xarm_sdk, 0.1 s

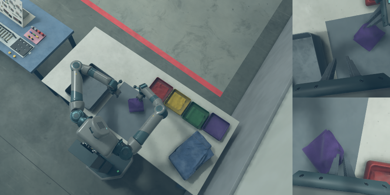R 609 2 814, -13 0 -99, 99 -3 -13, 16. L 463 199 947, 0 0 -100, -3 -100 0, 40. Base. Camera -34 -400 2976, 30 16 -94, 58 -81 5
right.set_servo_cartesian([609.4, 2.2, 814.3, -172.8, 0.2, 88.5])
right.set_gripper_position(105)
left.set_servo_cartesian([462.6, 199.5, 947.0, 179.9, 0.0, -1.6])
left.set_gripper_position(266)
base.move(0.0, 0.0, 0.0)

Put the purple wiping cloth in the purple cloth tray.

right.set_servo_cartesian([605.5, 2.2, 809.8, -170.8, 0.4, 89.1])
right.set_gripper_position(85)
left.set_servo_cartesian([462.7, 199.5, 947.0, 179.9, 0.0, -1.6])
base.move(-0.1, -0.1, 0.0)
